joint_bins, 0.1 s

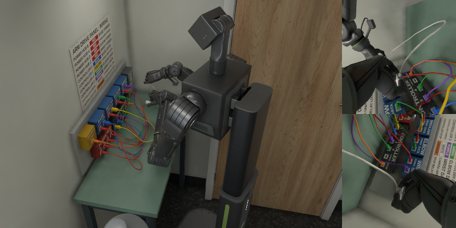R joints 12 25 -4 110 37 -54 -77, 591 -251 1051, 78 -31 -54, 36 93 -1, 6, tips 15 26 91, 16 51 92, 6 38 53, -8 36 46, -18 35 43. L joints 21 1 -58 109 -19 -69 -26, 474 -99 1027, 75 27 -60, -34 94 0, 6, tips 15 -26 90, 15 -51 92, 5 -38 53, -9 -36 46, -19 -35 42. Torso joints 854. Base. Camera -384 962 1975, 45 -66 -60, -83 -56 0

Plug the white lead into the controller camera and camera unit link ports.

137 132 123 118 146 122 115 0 128 128 128 128 128 128 128 128 128 128 128 128 128 128 128 137 126 123 113 129 134 138 0 128 127 128 128 129 128 128 128 128 128 128 128 128 128 128 128 128 128 128
